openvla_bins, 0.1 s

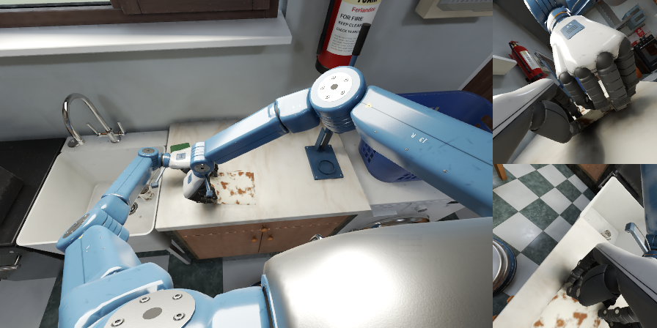R -149 144 936, 41 44 80, -90 31 30, 0, tips 21 54 177, 31 76 178, 5 74 178, -18 70 173, -39 73 155. L -155 42 1007, 64 40 66, -77 42 49, 0, tips 22 -53 177, 32 -75 179, 5 -73 180, -18 -70 173, -39 -73 155. Camera 1791, 0 -57 -82

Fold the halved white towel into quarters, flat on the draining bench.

121 129 128 127 125 130 0 128 128 128 128 128 128 128 128 128 128 128 128 128 128 128 121 129 128 128 128 128 0 128 128 128 128 128 128 128 128 128 128 128 128 128 128 128
